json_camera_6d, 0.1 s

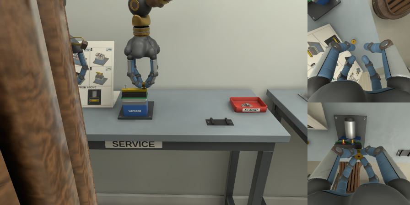R -39 -78 922, 3 90 43, 69 29 -66, 21, tips 0 -20 177, 20 0 178, -1 21 177, -20 -1 178. L -320 -80 888, 3 90 43, 28 41 -87, 44, tips 0 35 178, 29 0 178, 0 -29 178, -28 0 178. Base. Camera 465, -2 -90 -43
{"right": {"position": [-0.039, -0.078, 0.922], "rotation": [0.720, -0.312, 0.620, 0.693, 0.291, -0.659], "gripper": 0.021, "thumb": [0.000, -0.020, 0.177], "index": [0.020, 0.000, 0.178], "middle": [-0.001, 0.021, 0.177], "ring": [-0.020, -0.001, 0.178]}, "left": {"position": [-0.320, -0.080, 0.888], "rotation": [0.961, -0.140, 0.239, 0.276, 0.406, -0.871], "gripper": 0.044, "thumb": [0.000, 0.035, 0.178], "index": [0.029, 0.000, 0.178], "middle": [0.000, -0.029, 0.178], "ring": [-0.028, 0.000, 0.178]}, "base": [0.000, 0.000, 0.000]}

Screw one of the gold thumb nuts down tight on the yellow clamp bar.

{"right": {"position": [-0.039, -0.077, 0.923], "rotation": [0.720, -0.312, 0.620, 0.693, 0.291, -0.659], "gripper": 0.006, "thumb": [-0.001, -0.001, 0.167], "index": [-0.006, -0.003, 0.162], "middle": [-0.001, -0.002, 0.164], "ring": [0.007, -0.002, 0.161]}, "left": {"position": [-0.321, -0.080, 0.888], "rotation": [0.961, -0.140, 0.239, 0.276, 0.406, -0.871], "gripper": 0.045, "thumb": [0.000, 0.032, 0.179], "index": [0.032, 0.000, 0.180], "middle": [0.000, -0.032, 0.179], "ring": [-0.032, 0.000, 0.179]}, "base": [0.000, 0.000, 0.000]}
